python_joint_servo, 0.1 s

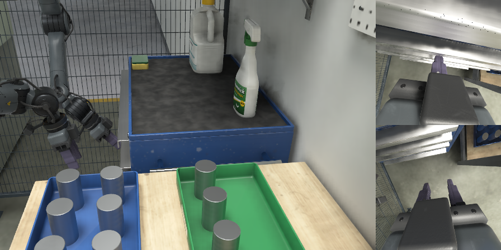R joints -21 20 -68 103 56 -58 15, 136 -61 821, 25 0 -97, 0 -100 0, 45. L joints 2 30 -89 75 47 -34 59, 256 173 723, 64 0 -77, 0 -100 0, 0. Torso joints 608. Camera 337 -972 1430, 14 87 -48, 99 -15 2
right.servo_j([-0.373, 0.348, -1.179, 1.795, 0.976, -1.012, 0.261])
right.gripper.move(0.045)
left.servo_j([0.037, 0.521, -1.559, 1.302, 0.819, -0.587, 1.026])
left.gripper.move(0.000)
torso.move(0.608)

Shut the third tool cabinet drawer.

right.servo_j([-0.371, 0.348, -1.177, 1.796, 0.974, -1.013, 0.261])
left.servo_j([0.045, 0.520, -1.551, 1.300, 0.805, -0.588, 1.030])
